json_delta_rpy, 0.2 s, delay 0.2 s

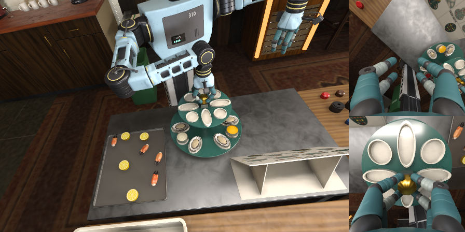R 375 -49 265, 0 0 -100, -37 -93 0, 12, tips 19 -13 130, 19 15 130, -19 14 130, -19 -14 130. L 403 294 402, 0 0 -100, 44 -90 0, 41, tips 18 29 131, 19 -28 132, -19 -28 131, -19 29 131. Base. Camera 864 -310 824, -63 14 -77, 39 91 -15

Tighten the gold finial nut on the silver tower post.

{"right": {"position": {"x": -0.1, "y": 1.0, "z": -0.1}, "rotation": {"roll": 0.0, "pitch": 0.0, "yaw": -15.6}, "grip": 0.00}, "left": {"grip": 0.37}}
